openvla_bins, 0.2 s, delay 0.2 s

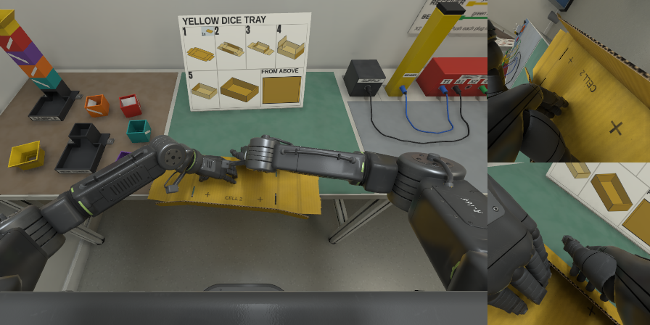R 4 21 692, -13 63 76, -3 -77 64, 0, tips 54 80 67, 19 67 88, 4 72 92, -11 66 87, -27 58 76. L -79 53 694, 2 36 93, -100 -1 3, 81, tips 13 11 103, 18 -90 104, 1 -88 105, -11 -90 102, -24 -88 86. Base. Head 0 57. Camera 1425, 0 -54 -84

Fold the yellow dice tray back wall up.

128 129 128 128 128 128 0 128 128 128 128 128 128 128 128 128 128 128 128 128 128 128 128 128 128 128 128 128 255 128 128 128 128 128 128 129 127 127 128 128 128 128 128 128 128 128 128 128 128
